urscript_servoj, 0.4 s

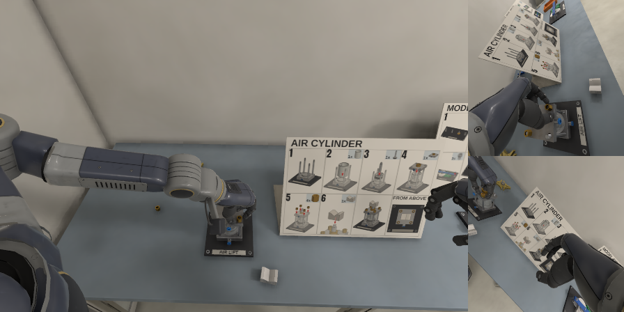R joints 80 70 -55 116 85 -92 -2, 403 -293 290, -1 0 -100, 87 50 0, 34, tips 15 22 125, 23 71 125, 6 71 125, -10 41 66, -21 39 60. L joints 51 90 -111 116 64 -37 26, 413 87 128, 0 1 -100, -63 78 0, 10, tips 15 -29 124, 15 -65 125, 6 -44 65, -10 -41 60, -22 -41 53. Torso joints 652. Base. Head 15 45. Camera 112 20 666, 68 18 -71, 26 -97 0
servoj([1.3898, 1.2131, -0.9645, 2.0183, 1.4898, -1.6131, -0.0351]) # right
rq_move(164) # right
set_thumb([0.015, 0.022, 0.125]) # right
set_index([0.023, 0.071, 0.125]) # right
set_middle([0.006, 0.071, 0.125]) # right
set_ring([-0.010, 0.041, 0.066]) # right
set_little([-0.021, 0.039, 0.060]) # right
servoj([0.8867, 1.5651, -1.9340, 2.0224, 1.1177, -0.6432, 0.4491]) # left
rq_move(228) # left
set_thumb([0.015, -0.029, 0.124]) # left
set_index([0.015, -0.065, 0.125]) # left
set_middle([0.006, -0.044, 0.065]) # left
set_ring([-0.010, -0.041, 0.060]) # left
set_little([-0.022, -0.041, 0.053]) # left
set_torso([0.652])
set_base([0.000, 0.000, 0.0000])
set_head([0.2626, 0.7867])

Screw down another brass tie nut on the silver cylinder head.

servoj([1.3912, 1.2093, -0.9675, 2.0180, 1.4866, -1.6116, -0.0384]) # right
set_ring([-0.010, 0.041, 0.065]) # right
servoj([0.7635, 1.3131, -1.8312, 2.1317, 0.5910, -1.2837, 1.2972]) # left
rq_move(227) # left
set_index([0.015, -0.064, 0.125]) # left
set_middle([0.006, -0.044, 0.072]) # left
set_ring([-0.010, -0.041, 0.064]) # left
set_little([-0.022, -0.040, 0.058]) # left
set_torso([0.653])
set_base([0.000, 0.000, 0.0003])
set_head([0.2626, 0.7842])
